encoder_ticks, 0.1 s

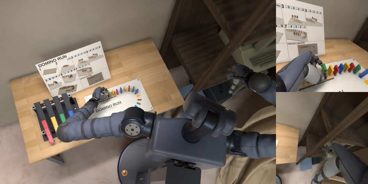R joints 4 136 43 133 119 -66 66, 350 -175 586, 0 0 -100, 100 0 0, 96, tips 15 -12 123, 21 106 124, 4 106 125, -13 107 122, -28 104 102. L joints -37 63 -12 93 64 12 52, 368 430 57, 39 -58 -71, -83 -56 0, 10, tips 16 -29 124, 16 -64 126, 6 -45 63, -10 -43 56, -22 -42 51. Torso joints 815. Base. Camera -185 245 1470, 39 -1 -92, 19 -98 9
2095,3596,2533,3560,3402,1303,2796,96,15,-12,123,21,106,124,4,106,125,-13,107,122,-28,104,102,1622,2768,1914,3103,2771,2185,2637,10,16,-29,124,16,-64,126,6,-45,63,-10,-43,56,-22,-42,51,815,0,0,2048

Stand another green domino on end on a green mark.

2095,3597,2533,3559,3402,1303,2796,96,15,-12,123,21,106,124,4,106,125,-13,107,122,-28,104,102,1650,2737,1900,3082,2761,2180,2621,0,17,-40,121,17,-53,122,6,-45,63,-11,-42,56,-21,-41,52,815,0,0,2048
